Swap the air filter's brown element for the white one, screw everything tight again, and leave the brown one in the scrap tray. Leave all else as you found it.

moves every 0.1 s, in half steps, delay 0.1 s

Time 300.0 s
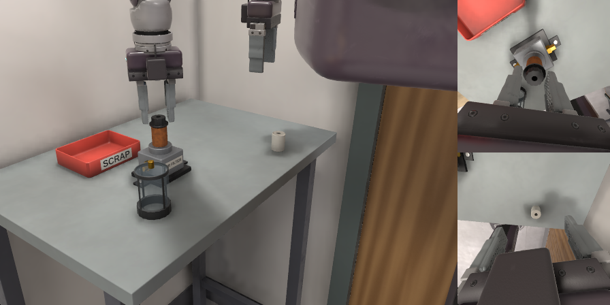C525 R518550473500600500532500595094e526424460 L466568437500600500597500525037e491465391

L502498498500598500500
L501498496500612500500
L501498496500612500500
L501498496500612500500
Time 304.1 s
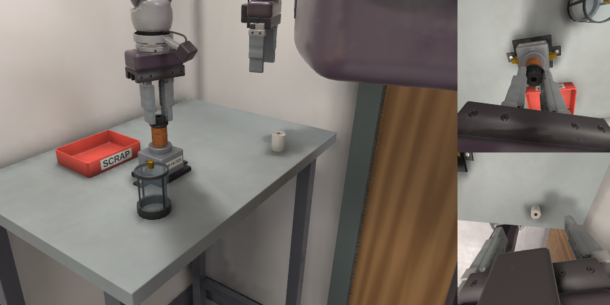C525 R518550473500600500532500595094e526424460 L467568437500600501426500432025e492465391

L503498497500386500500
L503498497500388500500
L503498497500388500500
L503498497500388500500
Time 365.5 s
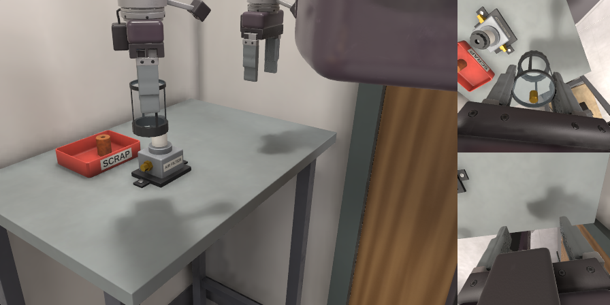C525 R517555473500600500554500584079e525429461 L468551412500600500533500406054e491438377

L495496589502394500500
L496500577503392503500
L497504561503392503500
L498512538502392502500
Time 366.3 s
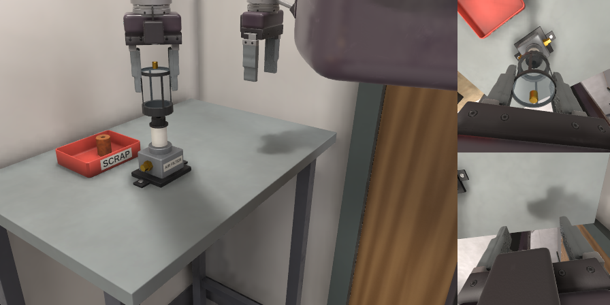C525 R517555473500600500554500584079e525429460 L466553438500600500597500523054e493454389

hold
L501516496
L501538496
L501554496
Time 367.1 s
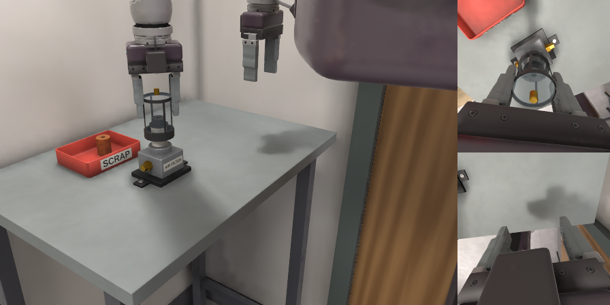C525 R517555473500600500554500584079e525429460 L466566437500600500597500525054e492464390

hold
L503498497
hold
hold
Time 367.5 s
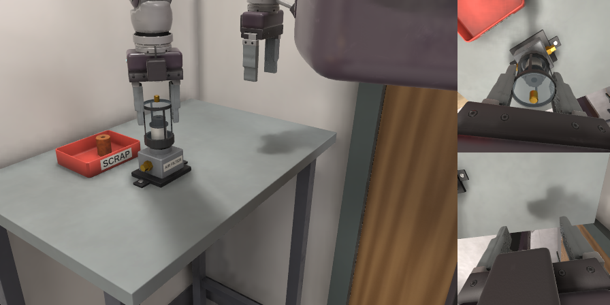C525 R517555473500600500554500584079e525429460 L466569438500600500597500525054e492466390

hold
L500498498500508500500
L501502496500518500500
L501506496500526500500
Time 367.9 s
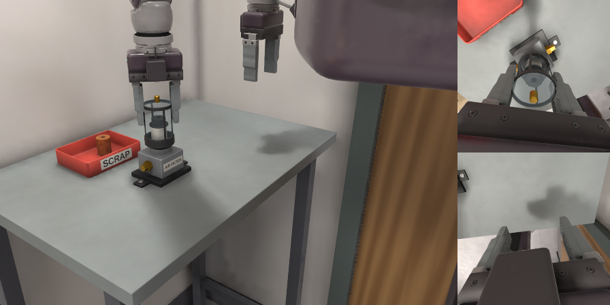C525 R517555473500600500554500584079e525429460 L466569438500600500598500521054e492467390

L501506496500530500500
L502506498500530500500
L503506497500528500500
L501508496500528500500
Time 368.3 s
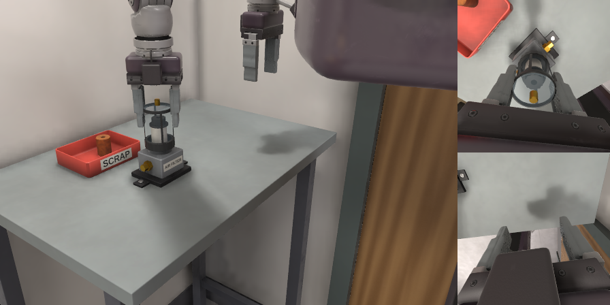C525 R517555473500600500554500584079e525429460 L466571438500600500600500500054e492468391

L501506496500530500500
L501504496500524500500
L500498498500490500500
hold
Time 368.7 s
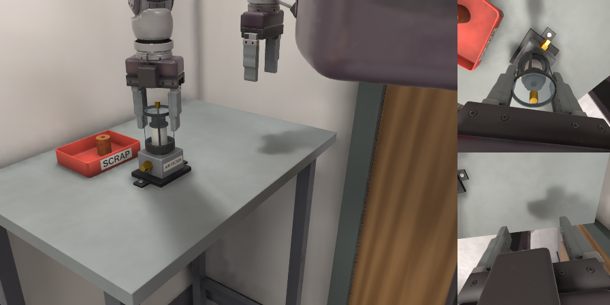C525 R517555473500600500554500584079e525429460 L466571438500600500599500483054e492469391

hold
hold
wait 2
L501498496500546500500
L501500496500592500500
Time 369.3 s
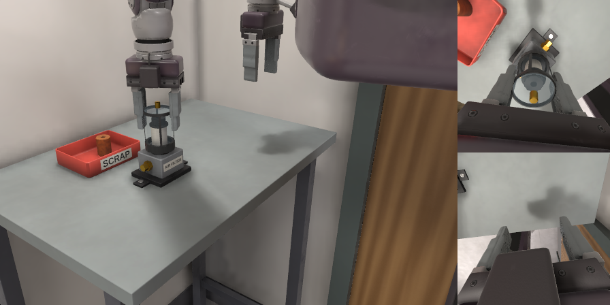C525 R517555473500600500554500584079e525429460 L466571438500600500599500487054e492469391

L501500496500612500500
L501500496500612500500
L501500496500614500500
L501500496500614498500
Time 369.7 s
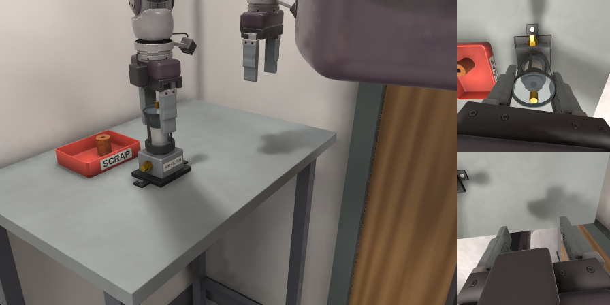C525 R517555473500600500554500584079e525429460 L466572438500600500559500419054e492469391

L501500496500614498500
L501500496500612498500
L501500496500610498500
L501500496498612498500
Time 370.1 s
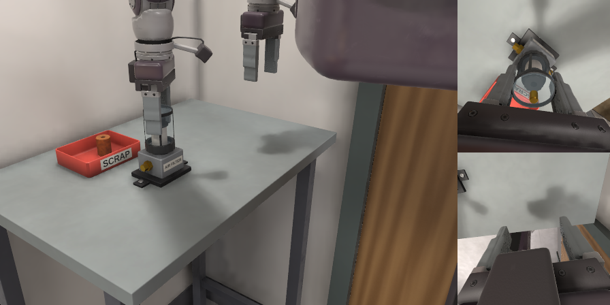C525 R517555473500600500554500584079e525429460 L466572437499600500478500402054e492469391

L501500496498612498500
L501500496498612498500
L501500496498612500500
L501500496498612500500
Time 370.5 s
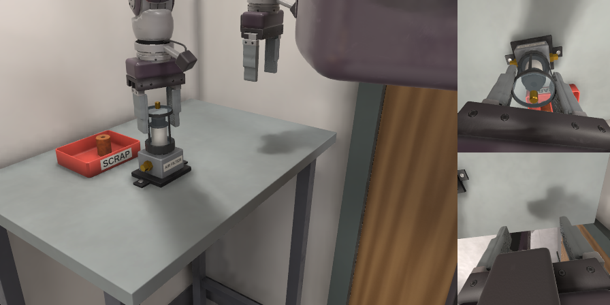C525 R517555473500600500554500584079e525429460 L466572438500600501413500451054e492469391

L501500496498614500500
L501500496498612500500
L501500496498612500500
L501500496498614500500
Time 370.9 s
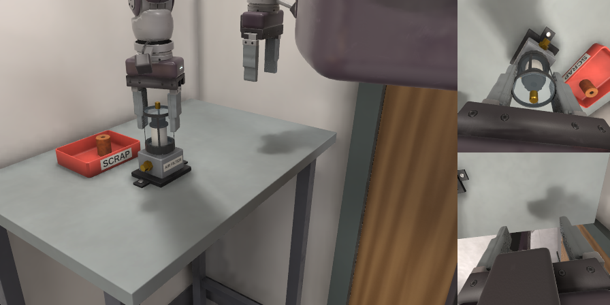C525 R517555473500600500554500584079e525429460 L466572438500600501405500532054e492469391

L501500496498612500500
L501500496498612500500
L501500496498614500500
L501500496498614500500
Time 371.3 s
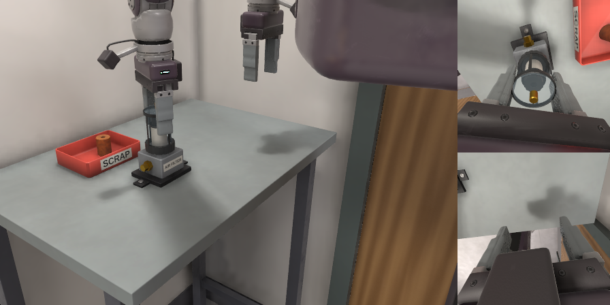C525 R517555473500600500554500584079e525429460 L466572438500600501461499592054e491469391

L501500496498612500500
L501500496498612500500
L501500496498614500500
L501500496498604500500
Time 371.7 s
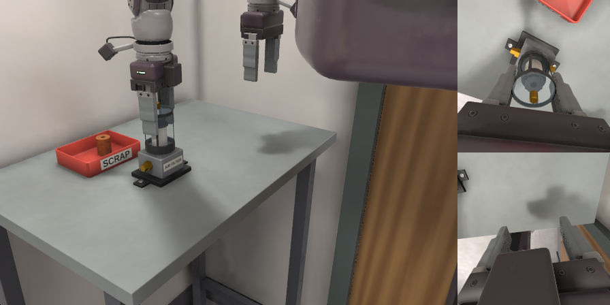C525 R517555473500600500554500584079e525429460 L466572438500600501542499591054e491469391

L501500496498566500500
hold
hold
hold
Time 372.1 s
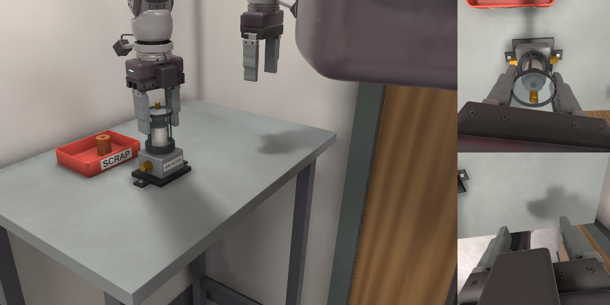C525 R517555473500600500554500584079e525429460 L466572438500600500574499567054e491470391

L500498498500500500500
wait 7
L500498498500500500513
hold
hold
L503498497
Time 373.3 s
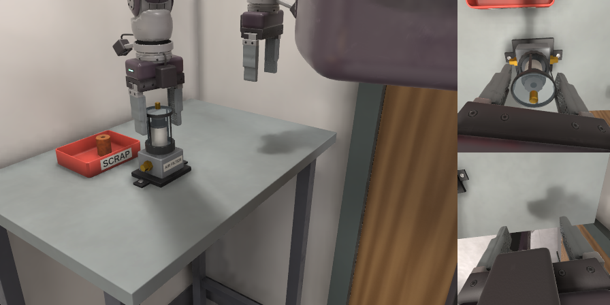C525 R517555473500600500554500584079e525429460 L466572438500600501574499567067e491470391

L503498497500490500500
L503498497500448502500
L501498494500406502500
L501498496500388500500
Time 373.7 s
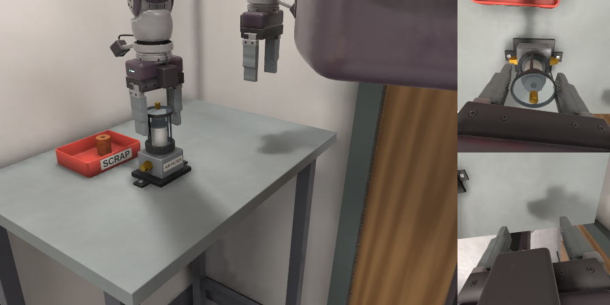C525 R517555473500600500554500584079e525429460 L466572438500600500563500578067e492469391

L501498496500386500500
L501498496500384500500
L502498498500386500500
L502498498500386500500
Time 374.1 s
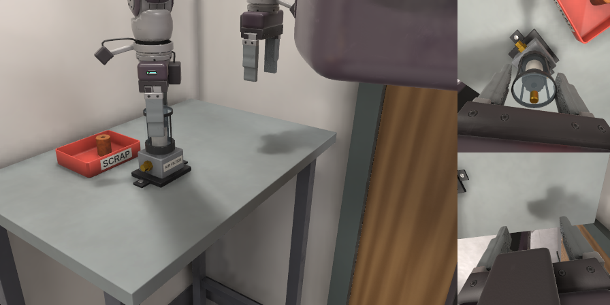C525 R517555473500600500554500584079e525429460 L466572437500600500483500599067e491469391

L503498497500384502500
L501498496500386502500
L500498498500386500500
L500498498500386500500
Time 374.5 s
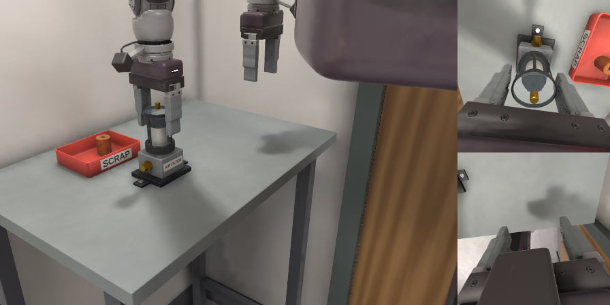C525 R517555473500600500554500584079e525429460 L466572437499600500415499552067e492469391

L501498496500386500500
L503498497500384500500
L503498497500386500500
L502498498500386500500
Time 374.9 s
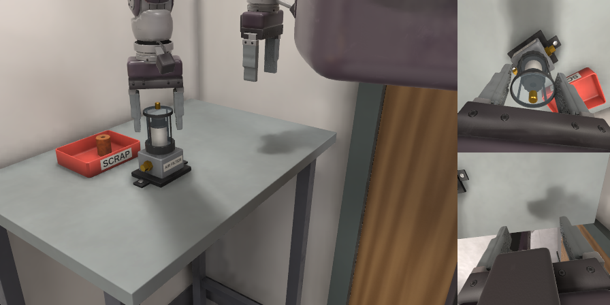C525 R517555473500600500554500584079e525429460 L466572437500600500405500470067e492469391

L500498498500386500500
L500498498500384502500
L500496498500396502500
L503496497502438500500
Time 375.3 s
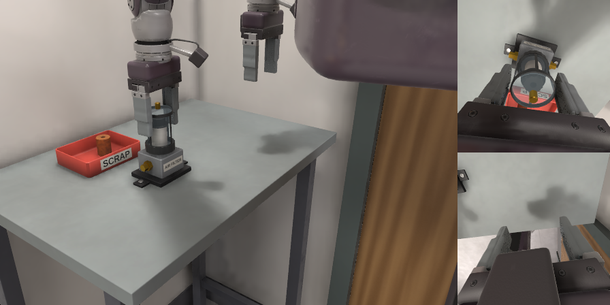C525 R517555473500600500554500584079e525429460 L466572437500600499460499408067e492470391

hold
L501498496500498500500
hold
hold
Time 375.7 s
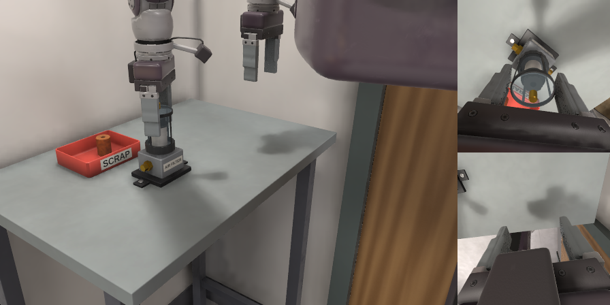C525 R517555473500600500554500584079e525429460 L466572437500600500487500401067e492469391

L502498498500500500460
L502498498500500500460
L500498498500500500460
L501498496500500500490
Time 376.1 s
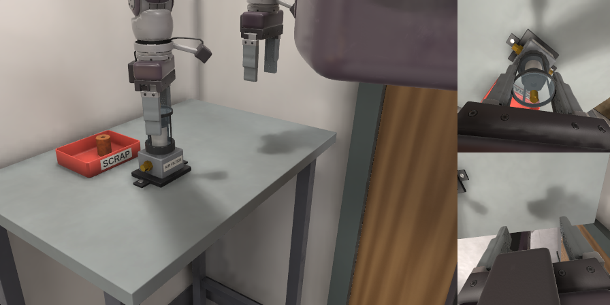C525 R517555473500600500554500584079e525429460 L466572437500600500487500401054e492470391

L501498496500512500490
L501498496500552500490
L500500498500594500500
L500500498500612500500
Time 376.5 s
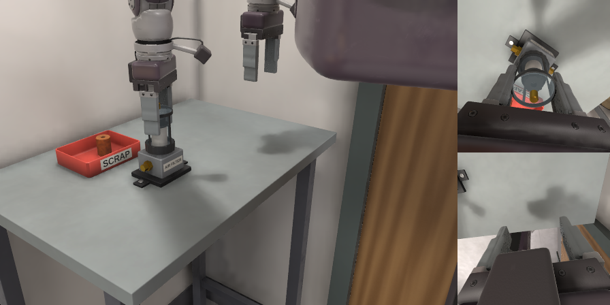C525 R517555473500600500554500584079e525429460 L466572437500600500479500402054e492470391

L502500498500614498500
L502500498500616498500
L502500498500616498500
L502500498500616498500
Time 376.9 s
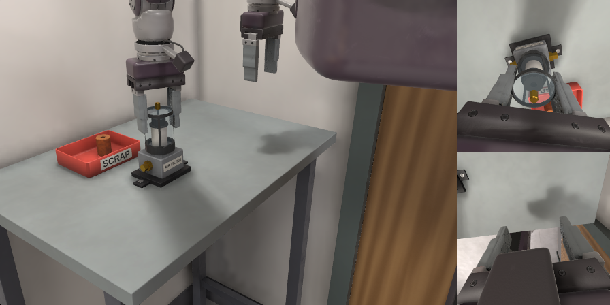C525 R517555473500600500554500584079e525429460 L466572438499600500409499457054e492470391

L503500497500614498500
L503500497498616498500
L503500497498616498500
L503500497498616498500
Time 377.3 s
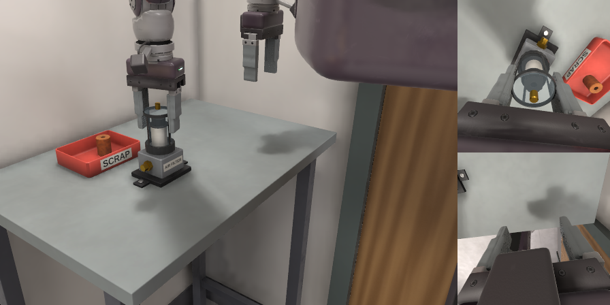C525 R517555473500600500554500584079e525429461 L466572438499600500409499541054e492469391

L503500497498614498500
L503500497498614498500
L503500497498614500500
L503500497498614500500
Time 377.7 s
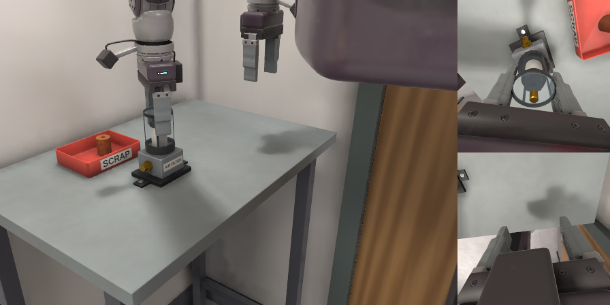C525 R517555473500600500554500584079e525429460 L466572438499600501471499596054e492469391

L503500497498616500500
L503500497498616500500
L501500496498604500500
L501500496498562500500
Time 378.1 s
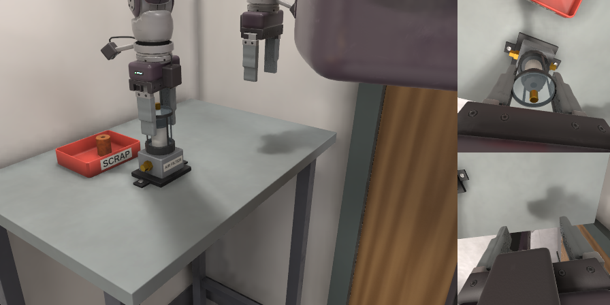C525 R517555473500600500554500584079e525429461 L467572438500600501553499585054e492469391

L501500496498522502500
hold
hold
L503500497498498502513
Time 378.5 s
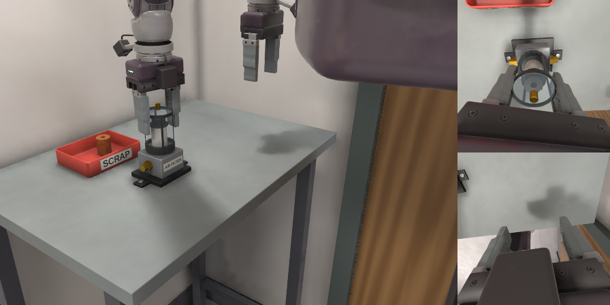C525 R517555473500600500554500584079e525429460 L467572438500600501575499567054e491469391

hold
hold
L501496496500500500500
L501496496500490500500
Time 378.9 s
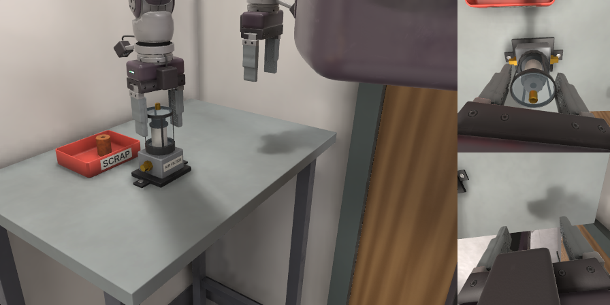C525 R517555473500600500554500584079e525429460 L467573437500600500574500567067e492470391

L500498498500448500500
L500498498500406500500
L500498498500388502500
L500498498500386502500
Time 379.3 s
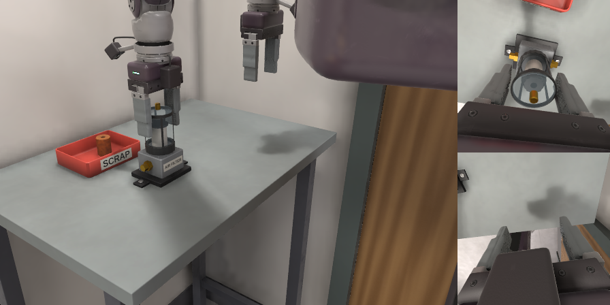C525 R517555473500600500554500584079e525429460 L467572437500600500546500589067e492470391

L502498498500386500500
L501496496500384500500
L501496496500384500500
L500498498500386502500
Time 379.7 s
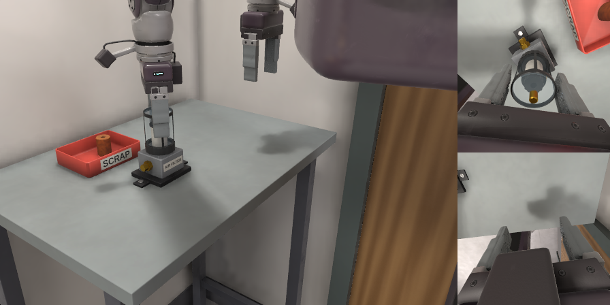C525 R517555473500600500554500584079e525429460 L466572437500600500463500593067e492470391

L502500498500386502500
L503498497500386500500
L501498496500384500500
L501498496500386500500
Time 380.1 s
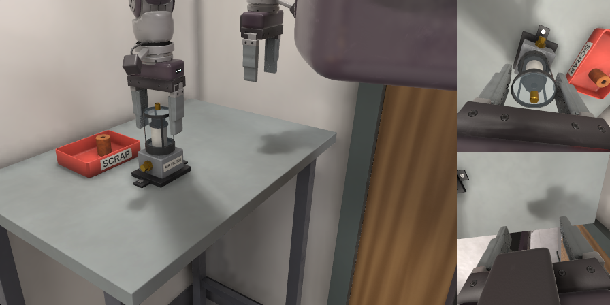C525 R517555473500600500554500584079e525429460 L467572437500600500406500533067e492470391

L502498498500386500500
L502496498500386500500
L501498496500386502500
L501498496500386502500
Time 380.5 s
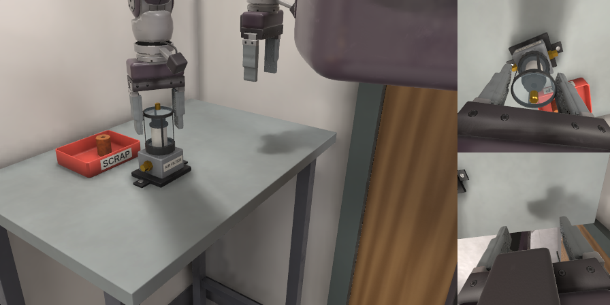C525 R517555473500600500554500584079e525429460 L467572438500600500413500450067e492470391

L502498498500384500500
L502498498502396500500
L501498496502438500500
L501498496500478500500
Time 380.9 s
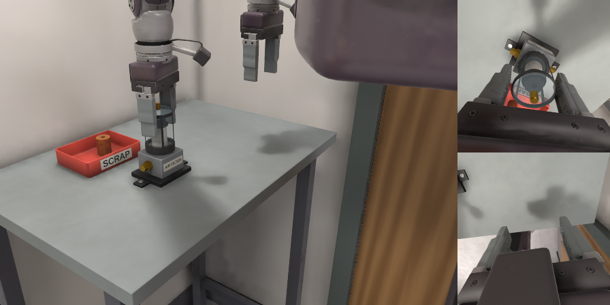C525 R517555473500600500554500584079e525429460 L467572438500600500477500403067e492470391

hold
hold
L500498498500500500460
L500498498500500500460
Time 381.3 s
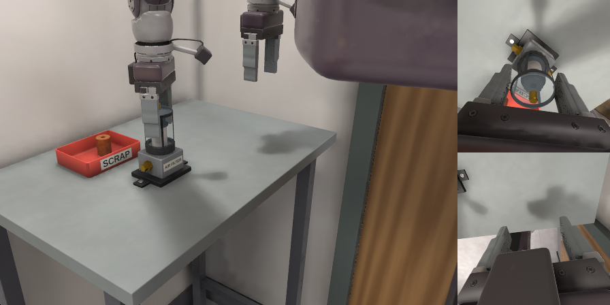C525 R517555473500600500554500584079e525429460 L466572437500600500486500401067e492470391

L502498498500500500460
L503496497502500500490
L503496497502512500490
L502496498500552500490
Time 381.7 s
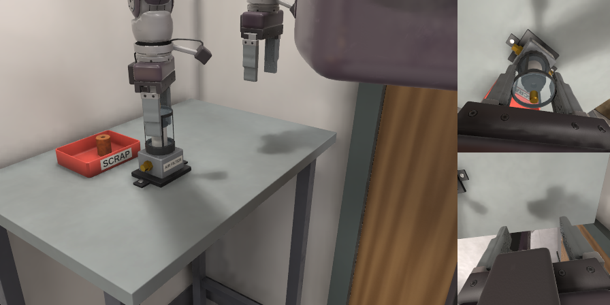C525 R517555473500600500554500584079e525429460 L466572437500600500487500401054e492470391

L502496498500594500500
L502496498500612500500
L502496498500614500500
L503496497500616498500
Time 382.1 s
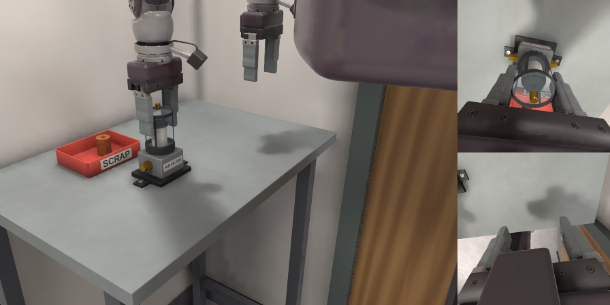C525 R517555473500600500554500584079e525429460 L466572437500600500435500424054e492470391

L503496497500614498500
L503496497500614498500
L503496497500616498500
L503496497500614498500
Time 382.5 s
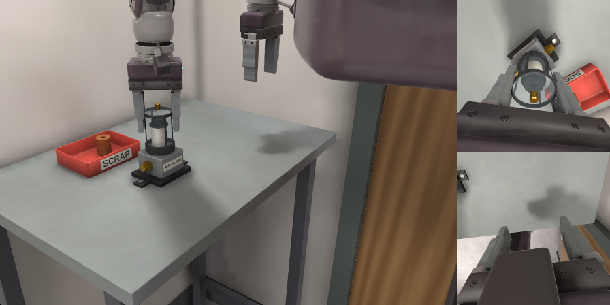C525 R517555473500600500554500584079e525429460 L466573438499600500400499500054e492470391

L503496497498614498500
L503496497498616498500
L503496497498614498500
L501496496498614498500
